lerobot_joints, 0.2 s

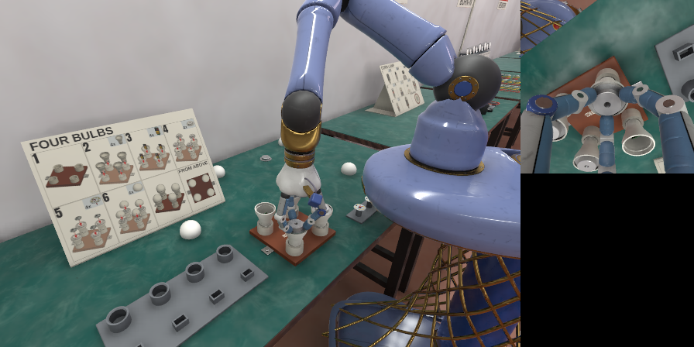R joints -156 -55 -119 128 -73 49 92, 375 159 96, 0 0 -100, 100 -8 0, 32, tips 0 -23 146, 21 12 146, -22 12 146. Torso joints 594. Base. Camera 336 671 491, 20 -86 -47, -98 -22 -2
{"j1.pos": -155.7, "j2.pos": -54.7, "j3.pos": -118.5, "j4.pos": 128.0, "j5.pos": -72.9, "j6.pos": 48.6, "j7.pos": 92.5, "grip.pos": 23, "thumb_x.pos": 0.0, "thumb_y.pos": -22.6, "thumb_z.pos": 146.0, "index_x.pos": 21.3, "index_y.pos": 12.2, "index_z.pos": 146.5, "middle_x.pos": -22.1, "middle_y.pos": 12.2, "middle_z.pos": 146.4, "t1.pos": 593.6, "forward.pos": 0.0, "left.pos": 0.0, "turn_left.pos": 0.0}

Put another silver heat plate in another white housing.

{"j1.pos": -155.7, "j2.pos": -54.7, "j3.pos": -118.6, "j4.pos": 128.0, "j5.pos": -72.9, "j6.pos": 48.6, "j7.pos": 92.5, "grip.pos": 12, "thumb_x.pos": 0.0, "thumb_y.pos": -21.6, "thumb_z.pos": 146.0, "index_x.pos": 18.4, "index_y.pos": 10.6, "index_z.pos": 144.6, "middle_x.pos": -18.1, "middle_y.pos": 10.4, "middle_z.pos": 144.6, "t1.pos": 593.5, "forward.pos": 0.0, "left.pos": 0.0, "turn_left.pos": 0.0}
